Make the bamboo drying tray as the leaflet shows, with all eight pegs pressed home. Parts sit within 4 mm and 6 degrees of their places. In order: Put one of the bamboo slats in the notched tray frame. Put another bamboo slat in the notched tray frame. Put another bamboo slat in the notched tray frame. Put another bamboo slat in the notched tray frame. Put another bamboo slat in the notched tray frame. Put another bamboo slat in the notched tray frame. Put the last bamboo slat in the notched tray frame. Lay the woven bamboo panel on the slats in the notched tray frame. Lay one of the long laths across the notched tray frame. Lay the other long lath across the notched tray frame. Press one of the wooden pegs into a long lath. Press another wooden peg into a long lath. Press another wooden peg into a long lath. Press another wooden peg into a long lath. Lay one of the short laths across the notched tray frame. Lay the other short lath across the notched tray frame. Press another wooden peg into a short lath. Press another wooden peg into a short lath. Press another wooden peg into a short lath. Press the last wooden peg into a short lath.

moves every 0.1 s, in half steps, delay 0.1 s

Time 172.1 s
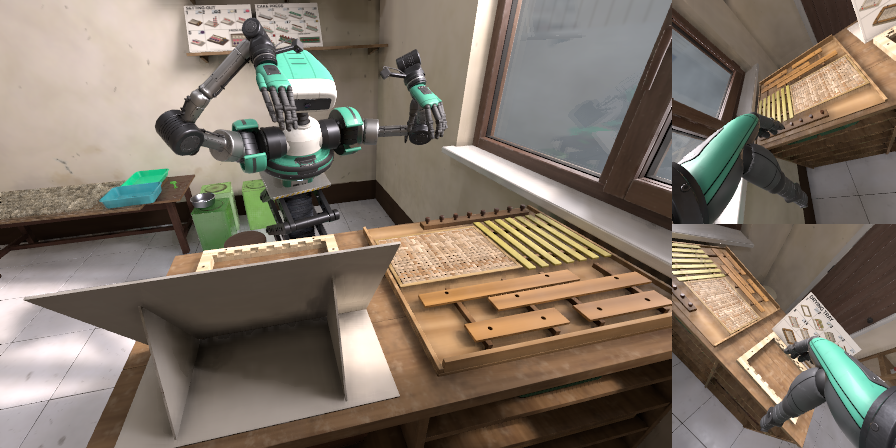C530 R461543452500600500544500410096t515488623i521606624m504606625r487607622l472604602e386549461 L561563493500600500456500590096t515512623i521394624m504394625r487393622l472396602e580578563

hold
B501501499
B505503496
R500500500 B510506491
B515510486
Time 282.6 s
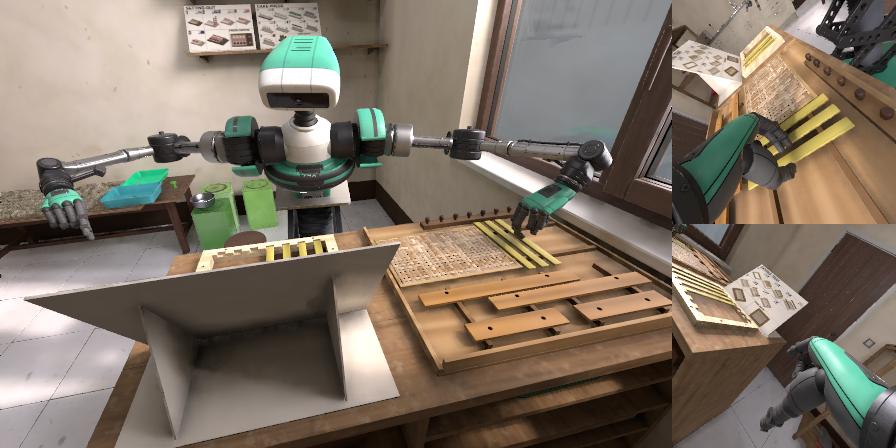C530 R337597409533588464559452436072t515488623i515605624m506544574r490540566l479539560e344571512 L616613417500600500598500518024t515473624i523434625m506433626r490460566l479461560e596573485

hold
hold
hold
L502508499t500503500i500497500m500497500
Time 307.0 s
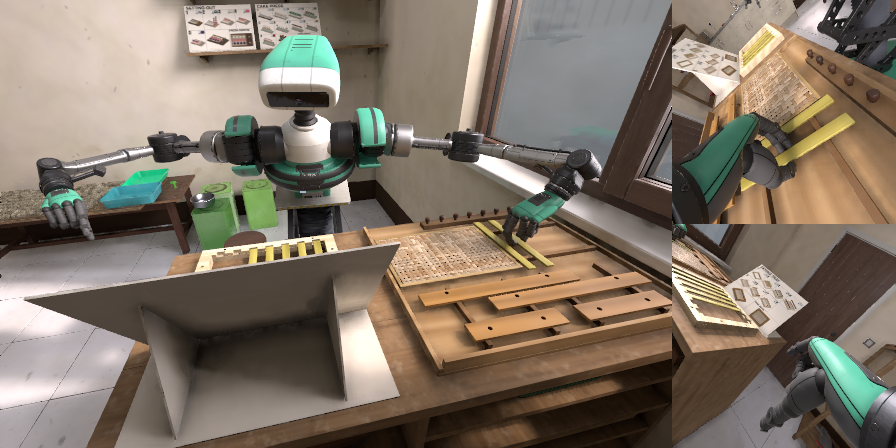C530 R337597409533588464559452436072t515488623i515605624m506544574r490540566l479539560e344571512 L610617415500600500598500518019t515471624i524437626m506437625r490460566l479460559e596575488

Li500502500
Lt501486496i499508497m499507497r500500498l500500499
Lt502476491i498513495m499512495r500500497l500500497
hold
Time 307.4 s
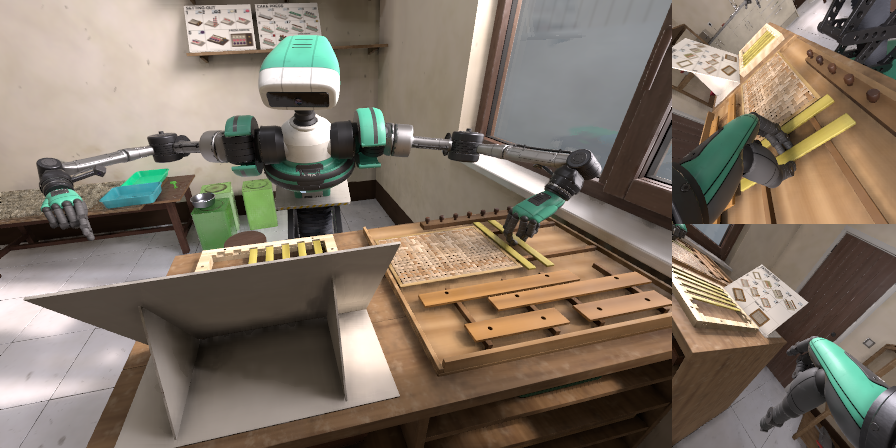C530 R337597409533588464559452436072t515488623i515605624m506544574r490540566l479539560e344571512 L610617415500600500598500518016t515470624i524439625m506439625r490459565l479460558e596575488

Lt502478492r500500497l501499498
Lt502480493i498511496m500510496r500500497l501499498
L500492500t502482494i498510497m500509496l501499498
L500472500t501484495m500508497r500500497l500500498e501488497
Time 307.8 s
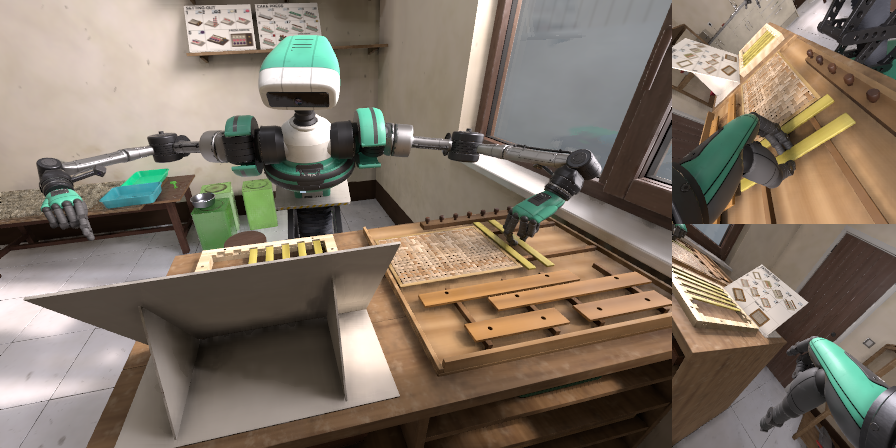C530 R337597409533588464559452436072t515488623i515605624m506544574r490540566l479539560e344571512 L610617415500600500598500518015t515469624i524440625m506439625r490460561l479459555e596575488

L487456499t501486495i499508497m499507497l500500498
L453452495501500502500t501487497i499508498m499506498r500499497l500500498
L421462490500500504500t501488497i499507498l500499498
L401478487r500499498
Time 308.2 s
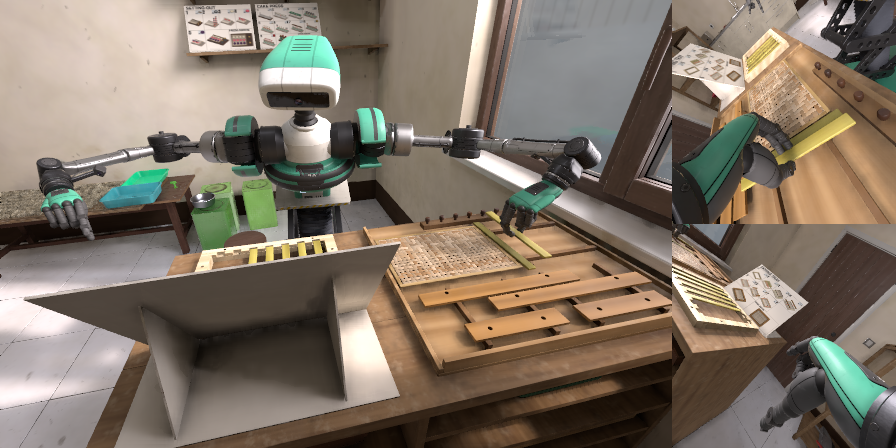C530 R337597409533588464559452436072t515488623i515605624m506544574r490540566l479539560e344571512 L604609414499600500598501518015t515470624i524440625m506439625r490459558l479459552e597573489

L392492487498500505500t501489497i499506498m500505498r500499498l500499499
L387500486498500507500t501490497i499505498m500504498
L386500484498500507500t501491498r500499499
L386498484498500507500t501492498r500499499
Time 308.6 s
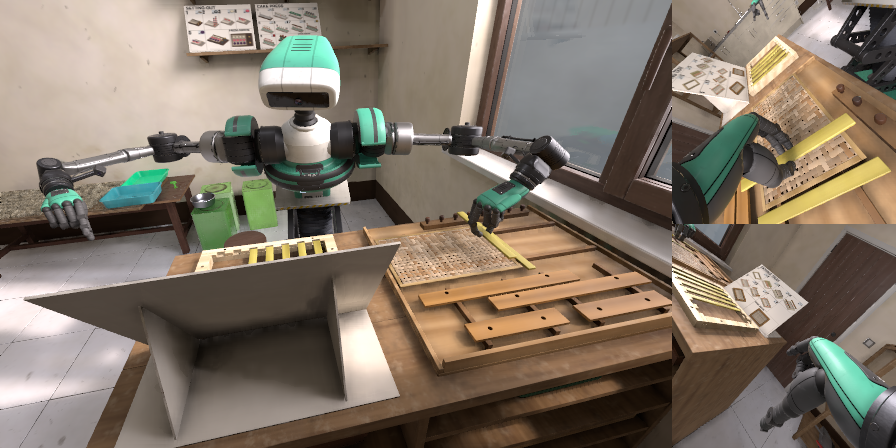C530 R337597409533588464559452436072t515488623i515605624m506544574r490540566l479539560e344571512 L581608412496600499598504518016t515470624i523439625m506439625r490458556l478458551e597572493

L386498484497498508500t501490497i499506498m500505498
L386500484498498507500t501487496
L386500482498500507500i499506498m500505498
L386500482498500507500t501486496i499507498m500506498e494512468
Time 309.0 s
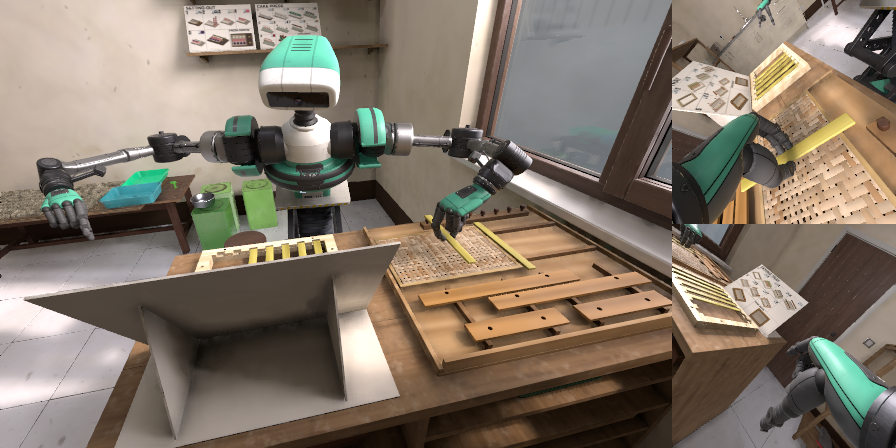C530 R337597409533588464559452436072t515488623i515605624m506544574r490540566l479539560e344571512 L557607408492600498598508518016t515470624i523440625m506439625r490457556l478458551e597573492

L386500482497500508500t501486496i499508498
L386500482497500508500
L386500484498500507500
L386500484498500505500t501487497i499507498
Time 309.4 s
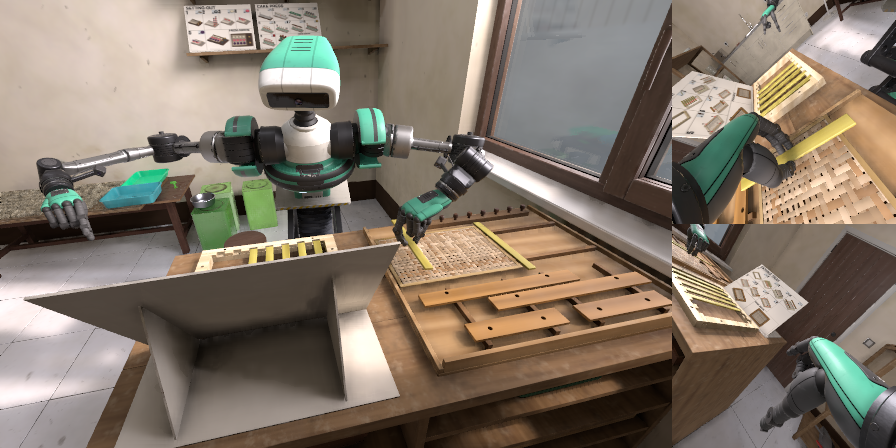C530 R337597409533588464559452436072t515488623i515605624m506544574r490540566l479539560e344571512 L533607404488599497598513518015t515470624i524440626m506439625r490457556l478458551e595577483

L385502485498500505500t501488497i499506498e476520443
L385502485497500508500t501489497m500505498e470518439
L386500484497500508500t501491497i499505498m500504498e468518440
L389500485t501492498i499504499
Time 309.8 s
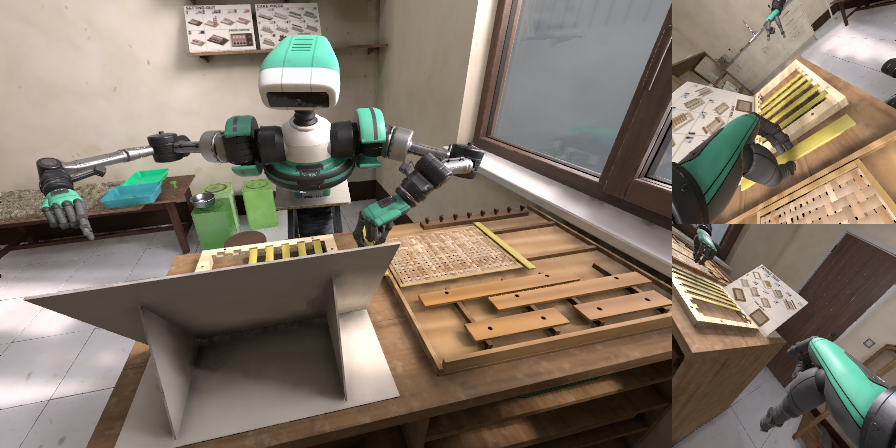C530 R337597409533588464559452436072t515488623i515605624m506544574r490540566l479539560e344571512 L509608401484599496597517518016t515470624i524440625m507439625r490457556l478458551e590581471

L388498484498498505500m500503499
L388496484497498508500t501490497i500505498m499504498
L388496484497500508500t501489497
L388498484498500505500t501488497i499506498m499506498e439506438
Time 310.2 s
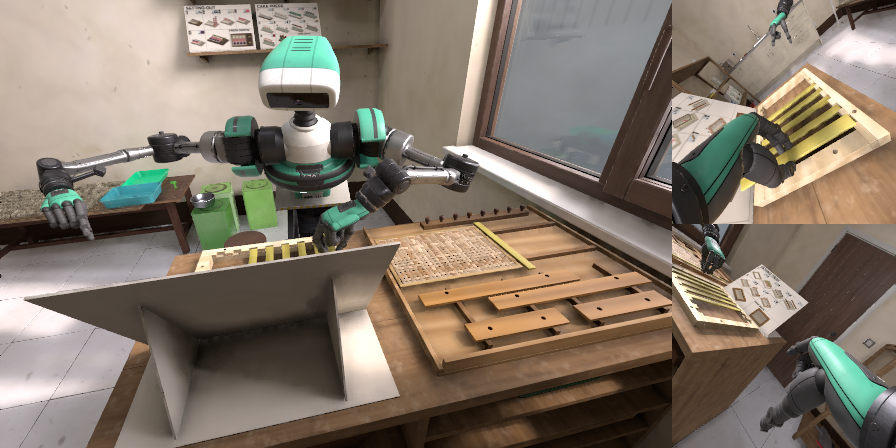C530 R337597409533588464559452436072t515488623i515605624m506544574r490540566l479539560e344571512 L485607398480598495596521518016t515470624i524440625m506439625r490457556l478458551e580585457

L386500484498500505500t501487496i499507498e434500440
L386500484496498506500t502484496i498508498m500507498e431502445
L386502484497498508500t501485496m500507497e426504449
L388502484t501486496i499508498
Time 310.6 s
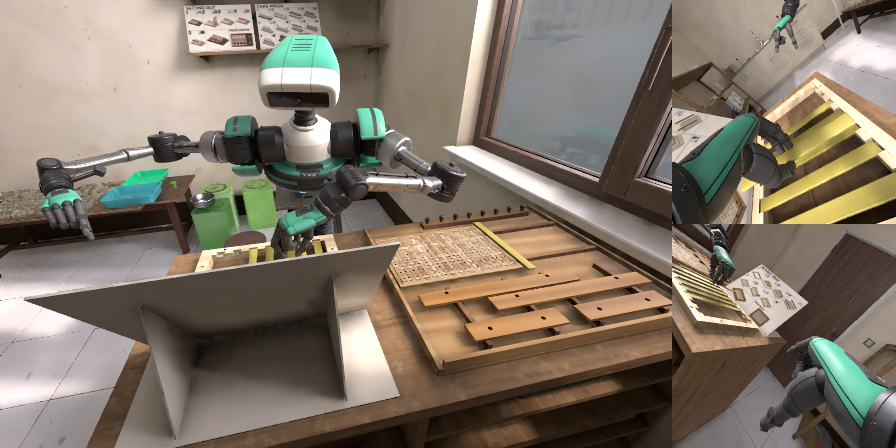C530 R337597409533588464559452436072t515488623i515605624m506544574r490540566l479539560e344571512 L461607394476597494595524518015t515469624i524439626m506439625r490457556l478458551e566586444

L390500483498500505500t501489497i499507498m500506498
L393500484496500506500t501491497i499506498m500505498
L404506484496500506500t501492498i499505498m500504498
L424518487498498505500t501493499i500504499m500503499r500500501
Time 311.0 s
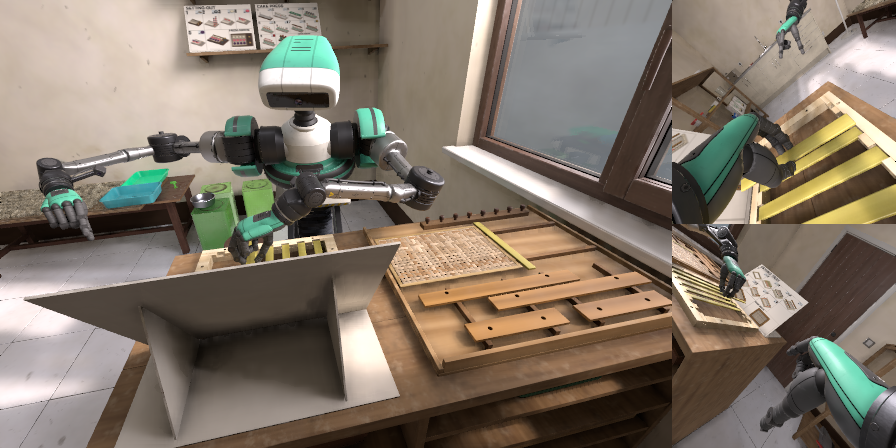C530 R337597409533588464559452436072t515488623i515605624m506544574r490540566l479539560e344571512 L438608391473596493595528517016t515470624i523440626m506439625r490457556l478458551e549587435

L447526491t501492498
L474530495t501491498m500503499e482508498
L493526498t501493498
L502514499498500501500t500495499i499504499m500503499l501501501
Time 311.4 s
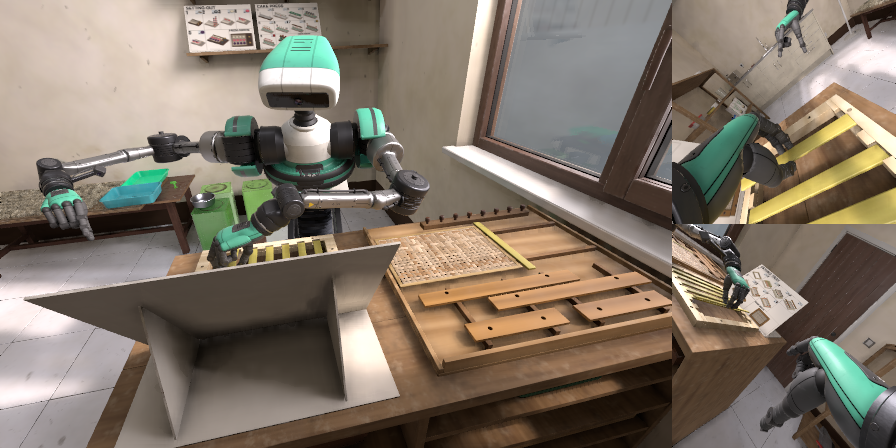C530 R337597409533588464559452436072t515488623i515605624m506544574r490540566l479539560e344571512 L428613390471596493594529518016t515470624i524439626m507439626r490457556l478458551e539588432

Li499503499m500502499r500501502l501501502
Lt500496499
Li499502499r500501503l500501502
Ll500501502
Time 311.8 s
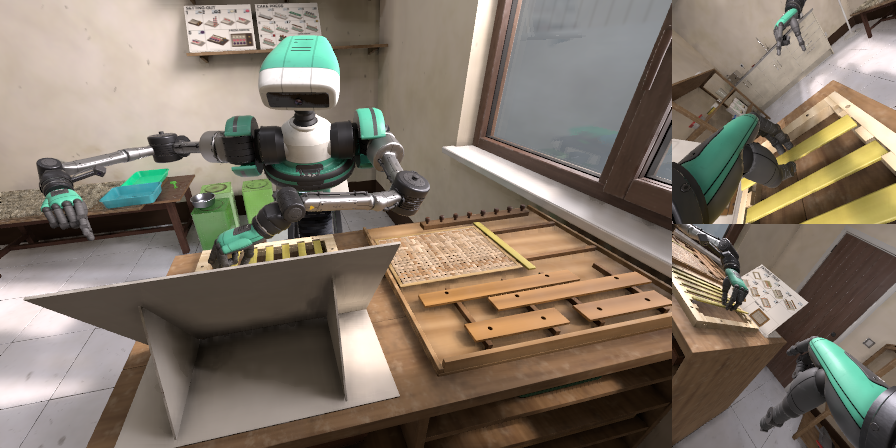C530 R337597409533588464559452436072t515488623i515605624m506544574r490540566l479539560e344571512 L428614390471595493594530517017t515471624i524440626m507439625r490458558l479459553e539589433

Lt501493498i500503499
Lt501491498i500504499m499503499
Lt501490498i499505499m499504499r499499498l500499499
Lt501490497m500505498l500499498
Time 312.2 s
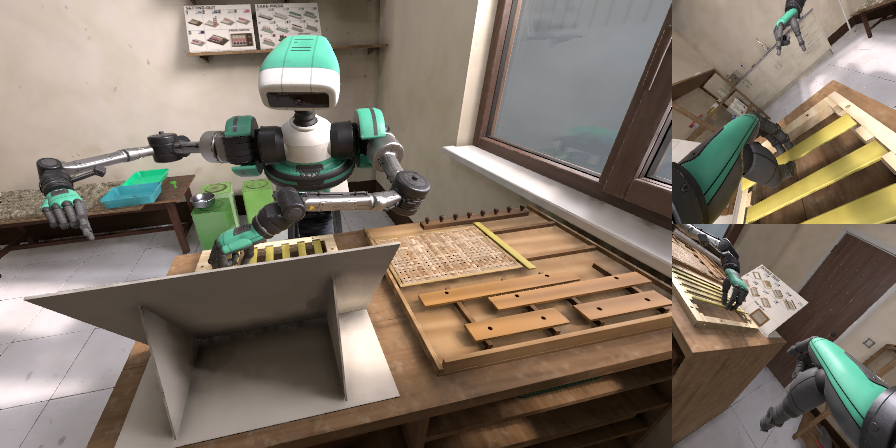C530 R337597409533588464559452436072t515488623i515605624m506544574r490540566l479539560e344571512 L428614390471595492594530517016t515470624i524439626m506439625r490459560l478460555e539589433

Lt501491498m500505498r500499497
Lt501493498m500504498l500499498
Li500504499
Lt501494499m500503499l501500500
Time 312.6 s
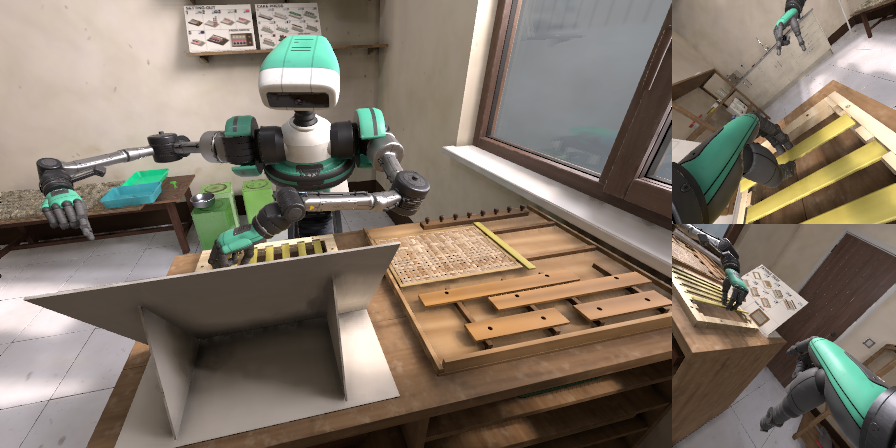C530 R337597409533588464559452436072t515488623i515605624m506544574r490540566l479539560e344571512 L428614390471595492594530517016t515470624i523440626m506439625r490458557l478459552e539589433

Lm500502499r500500501
Ll501501501
Lt500494499i499503499r500501502
Lt500496499i499502499l500501502
